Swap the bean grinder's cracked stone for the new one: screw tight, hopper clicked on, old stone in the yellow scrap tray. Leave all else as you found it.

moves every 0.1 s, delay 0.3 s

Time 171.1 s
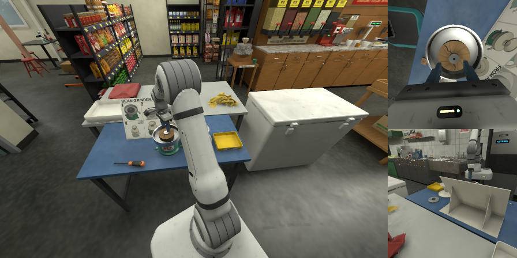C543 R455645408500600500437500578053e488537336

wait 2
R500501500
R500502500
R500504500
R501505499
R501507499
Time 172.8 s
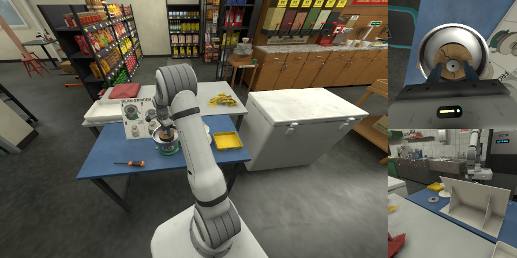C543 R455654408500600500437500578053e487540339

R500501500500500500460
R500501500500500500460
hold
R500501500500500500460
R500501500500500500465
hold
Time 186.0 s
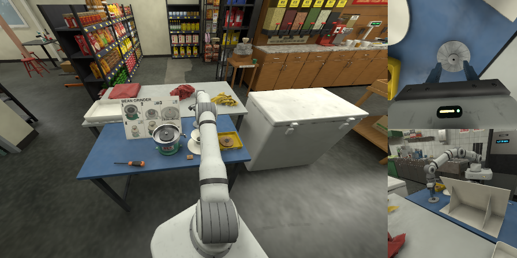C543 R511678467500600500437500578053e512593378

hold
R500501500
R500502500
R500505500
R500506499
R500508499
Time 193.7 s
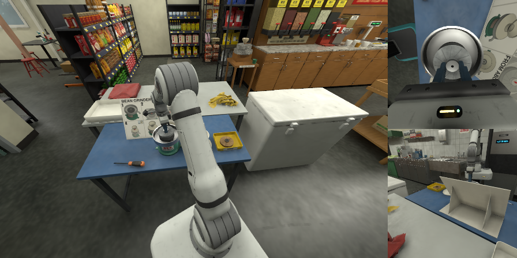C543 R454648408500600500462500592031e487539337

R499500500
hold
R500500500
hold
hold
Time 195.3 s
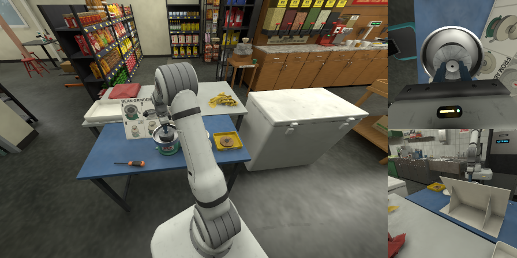C543 R454649408500600500457500590031e487539338

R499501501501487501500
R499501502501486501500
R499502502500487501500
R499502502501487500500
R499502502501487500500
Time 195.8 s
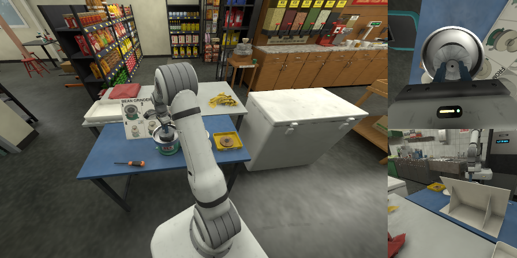C543 R454649408500600500439500580031e487539338

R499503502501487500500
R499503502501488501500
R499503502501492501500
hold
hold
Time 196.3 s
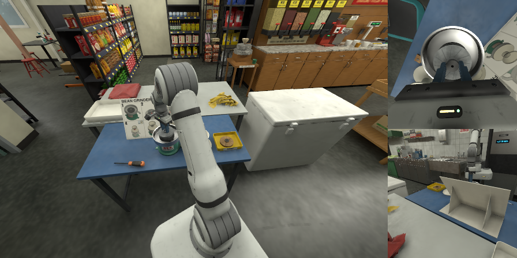C543 R454649408501600500424501565031e487539338

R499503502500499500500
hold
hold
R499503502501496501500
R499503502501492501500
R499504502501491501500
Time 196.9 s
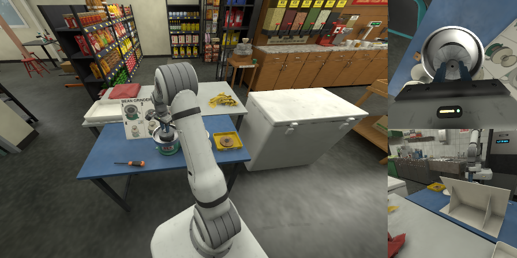C543 R454649408501600499421501561031e487539338

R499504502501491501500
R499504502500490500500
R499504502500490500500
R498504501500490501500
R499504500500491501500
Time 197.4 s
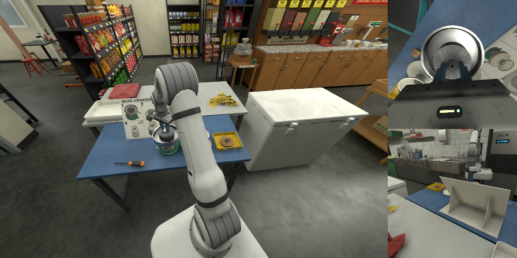C543 R454649408500600500415500552031e487539338

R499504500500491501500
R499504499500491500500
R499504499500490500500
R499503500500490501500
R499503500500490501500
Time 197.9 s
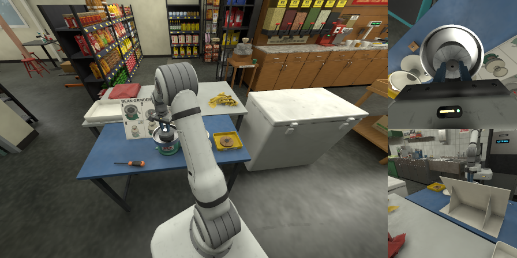C543 R454649409500600500407500537031e487539338

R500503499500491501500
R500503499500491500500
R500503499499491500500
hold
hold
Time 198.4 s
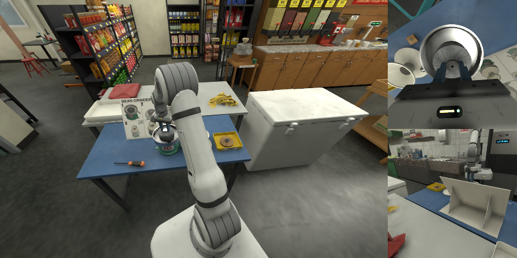C543 R454649409500600501402500521031e487539337

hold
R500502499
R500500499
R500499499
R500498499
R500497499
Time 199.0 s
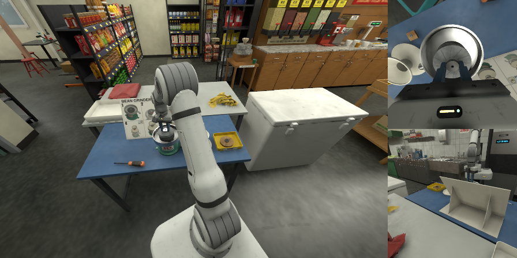C543 R454649408500600500401500513031e487539337

hold
hold
hold
hold
hold
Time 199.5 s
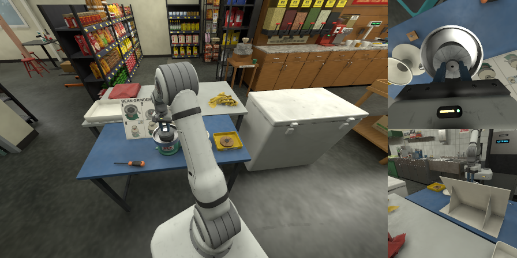C543 R454648408500600500401500513031e487538337

R500499499503500500500
R500499499505500501500
R501498498506499502500
R501497499506499502500
hold
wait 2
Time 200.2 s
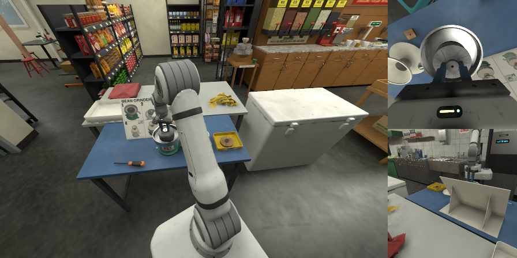C543 R454648408498600506401497512031e488537335

hold
hold
R501500500
R502501500499500499500
hold
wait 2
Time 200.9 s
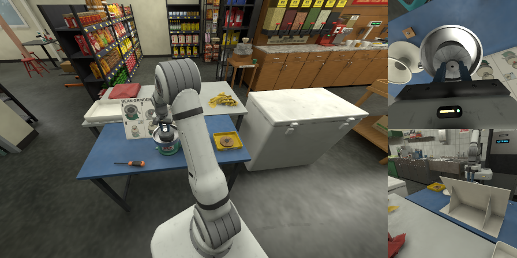C543 R454648408498600508401497512031e488536334

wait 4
R500500500
hold
hold
R501500499
R501501499
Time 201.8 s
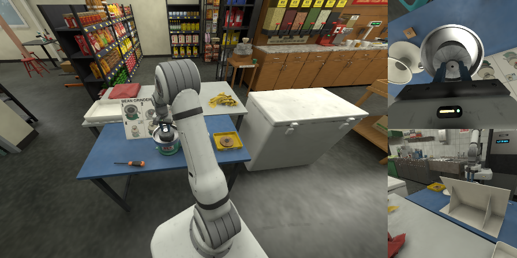C543 R454649408498600507401498512031e488536334

R500502499
R500503499
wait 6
R500501499
R500500499
R500499499500500500500
R500498499
R500497500
hold
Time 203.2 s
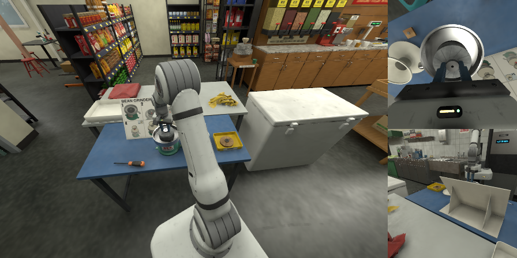C543 R455648408498600508401497512031e488536334

R500497500
hold
hold
R501499500501496500500
R501499500501491500500
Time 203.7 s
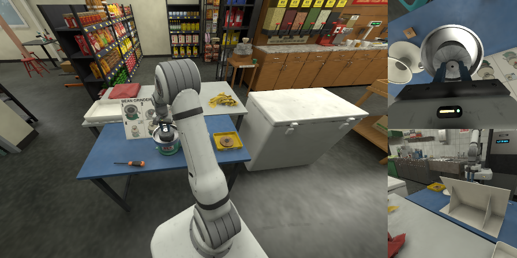C543 R454648408498600508401497512031e488536334

R501499500500488500500
R500498500500488500500
R500499500500488500500
R500499500500488500500
R501499500500488500500
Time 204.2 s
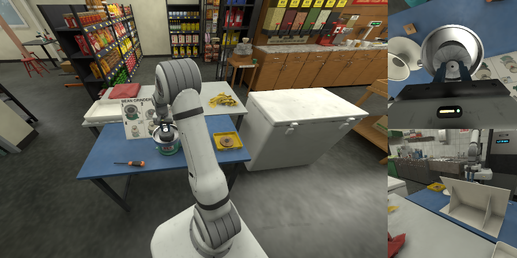C543 R455648408497600508400497502031e489536334

R501499500500488500500
R500499499500488500500
R500499500500488500500
R500499500500488500500
R501498500500488500500
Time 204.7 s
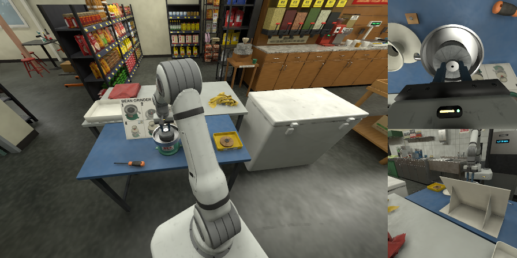C543 R455648408496600507402497480031e489536334

hold
hold
hold
hold
R500499499500499500500
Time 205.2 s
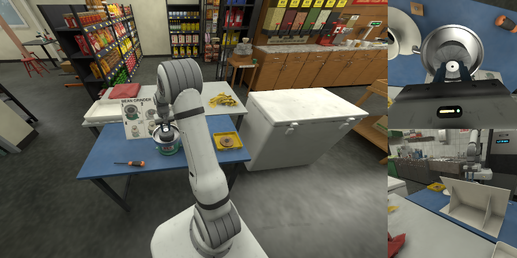C543 R455648408495600506408497462031e490536334

hold
hold
hold
R499499500
hold
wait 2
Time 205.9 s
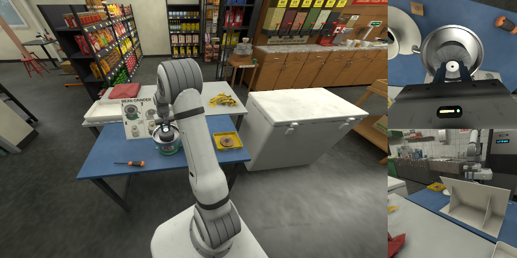C543 R454648408495600506408497461031e490536334

hold
hold
hold
hold
R501498500
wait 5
R500500499
R500502499
R500503499
R501502500
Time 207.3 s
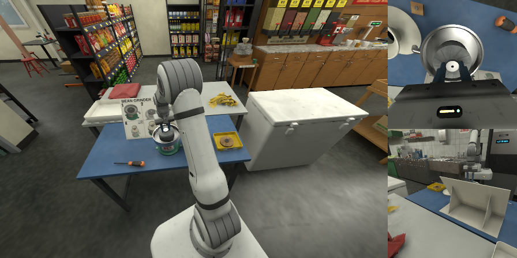C543 R454648408495600506408497461031e489536334

R501501500
hold
hold
hold
hold
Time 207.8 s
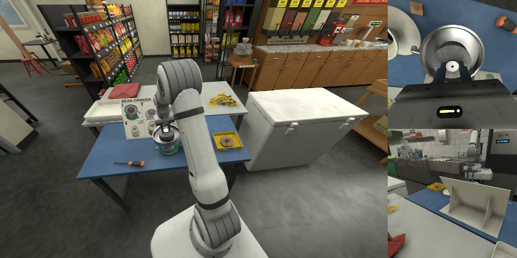C543 R454649408494600506408497461031e489536335

hold
R500500500
R500501500
R500502500
R500502499
R500502499
R500502499
hold
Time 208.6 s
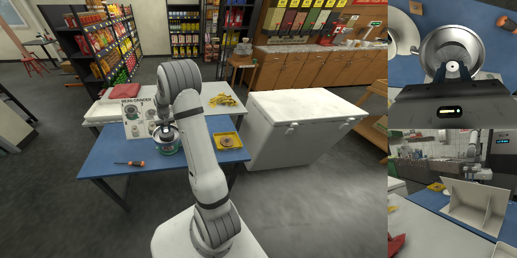C543 R454650408495600506408497461031e489537335

hold
hold
R500500500
R500501500
R500502500
R500501500
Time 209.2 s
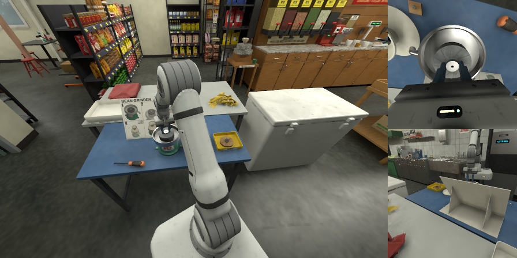C543 R454651408495600506408497461031e489537336

R500502500
R500502500
R501502499
R501502499
R501502499
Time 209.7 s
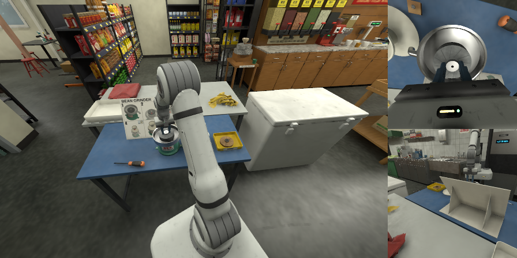C543 R454653408495600506408497461031e488537336

R500503500
R500504500
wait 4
R500503500
R500502500
hold
hold
R500502500500500500515
hold
hold
hold
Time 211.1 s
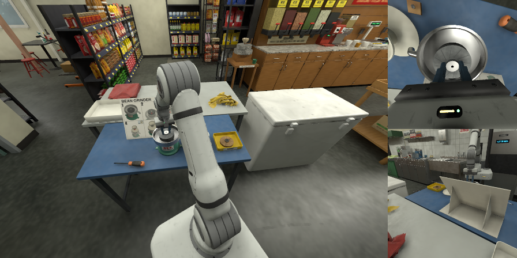C543 R454653408495600506408498461031e488538337

R501500499
hold
hold
R500500500
hold
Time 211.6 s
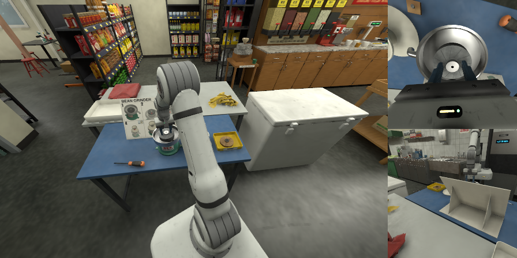C543 R454654408495600506408498461046e488538337

hold
R500493500498502499500
R501486499497504498500
R503479498497507498500
R506476496497510497500
R511479493497514497500
R515486491497516498500
R512493493498511500500
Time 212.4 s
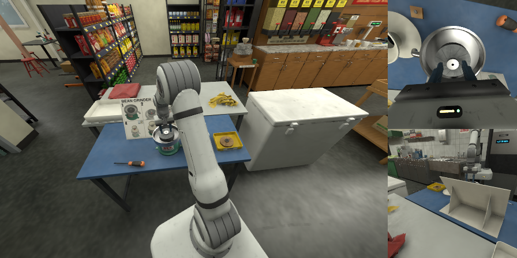C543 R455649407497600503406498466046e489537335

hold
hold
hold
hold
hold
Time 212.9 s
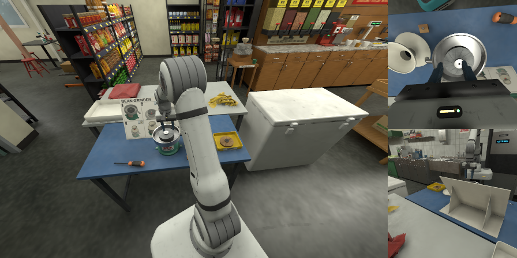C543 R460643404499600500401499485046e491534332

R509499495500508499476
R518499490500516500500
R524499487500519500500
R525500487500519500500
R524500488500519500500
R524499487500520500500
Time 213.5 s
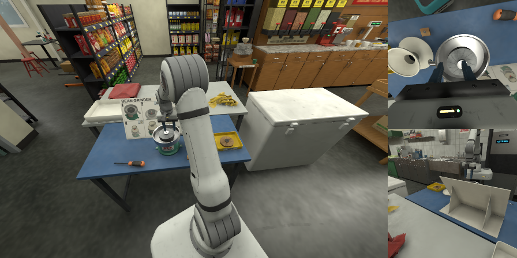C543 R463643402500600500400500496040e493532330

R524498486500520500500
R524499487500519500500
R523502487500519500500
R524504487499519499500
R523507487499519499500
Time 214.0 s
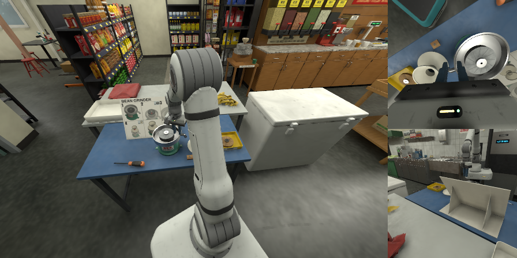C543 R476642396499600500405499530022e499528324

R522512488500519500500
R521521488500519500500
R519530489500518500500
R512539492500514500500
R505544495500509500500
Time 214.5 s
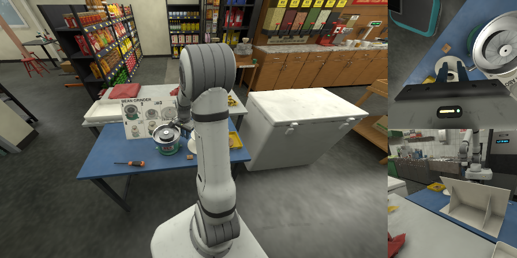C543 R488645389500600500420500560022e504525320

R501547498500505499500
R500546499500503499500
R499541499500502500500
R499534500
R499525500501501500500
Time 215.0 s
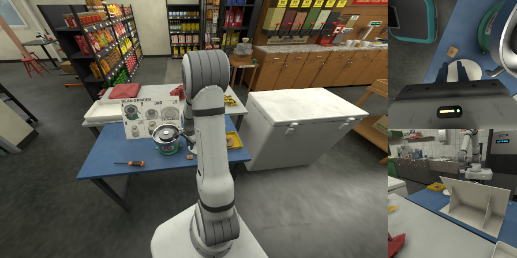C543 R493665385500600500435500576022e504531332

R500518500
R500510500
hold
hold
hold
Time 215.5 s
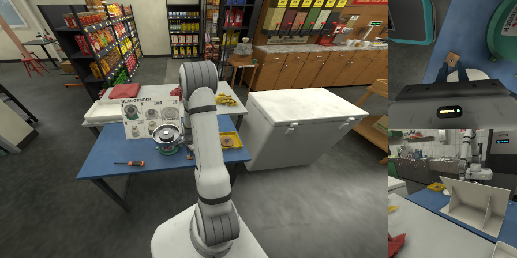C543 R493682385500600500437500578022e501540343

R500500499
R500502499
R500503498
R500504498
R499505498
R499506498
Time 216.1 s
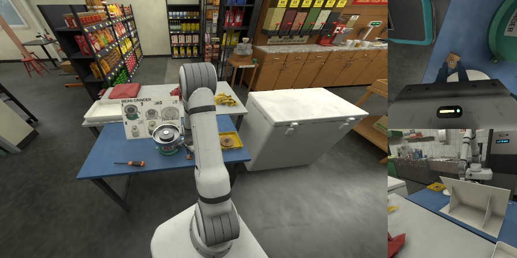C543 R493683385500600500437500578022e501540344

R499505498
R499504499
R500503499
R500503500
hold
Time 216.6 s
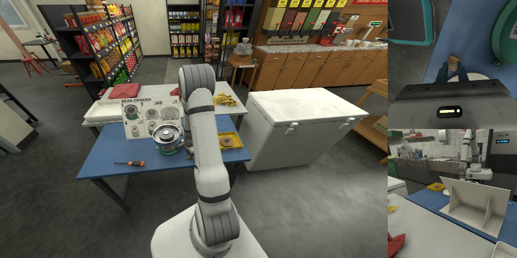C543 R493686384500600500437500578022e500542346

hold
hold
R500500499
hold
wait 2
R500500500500500500497
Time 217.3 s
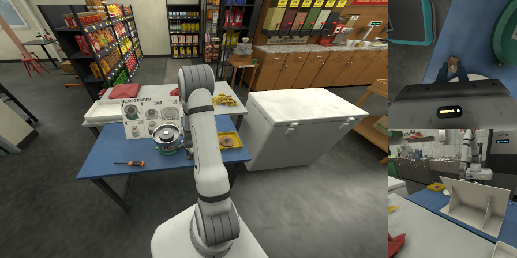C543 R492687384500600500437500578022e500543347

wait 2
R500500500500500500497
hold
R500500500500500500497
hold
R500500500500500500497
